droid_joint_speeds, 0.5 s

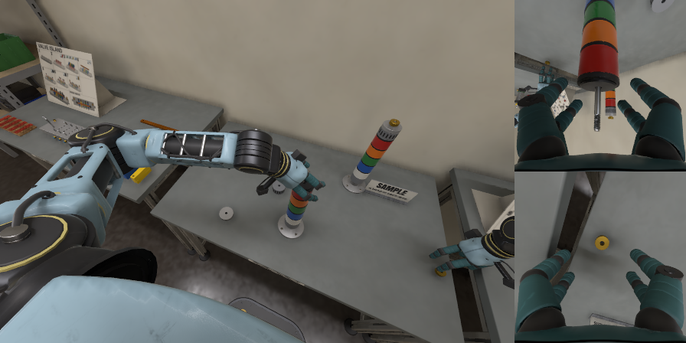R joints 80 52 -119 58 106 -56 -114, 514 -454 74, 1 0 -100, -46 89 -1, 80, tips 19 -48 131, 19 48 131, -19 48 131, -19 -48 131. L joints 65 50 -75 130 48 -60 -49, 462 34 297, 51 -48 -72, 67 74 -1, 84, tips 19 48 131, 19 -52 132, -19 -35 132, -19 35 132. Torso joints 756. Base. Camera 123 30 710, 57 26 -78, 41 -91 0

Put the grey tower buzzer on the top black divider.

[0.00, 0.00, 0.00, 0.00, 0.00, 0.00, 0.00, 0.29, 0.000, 0.000, 0.000, 0.000, 0.000, 0.000, 0.000, 0.000, 0.000, 0.000, 0.000, 0.000, -0.01, 0.01, 0.00, 0.00, -0.01, 0.01, 0.00, 0.28, 0.000, -0.007, 0.001, 0.000, 0.015, 0.000, 0.000, -0.002, 0.000, 0.000, 0.000, 0.000, 0.000, 0.000, 0.000, 0.000]
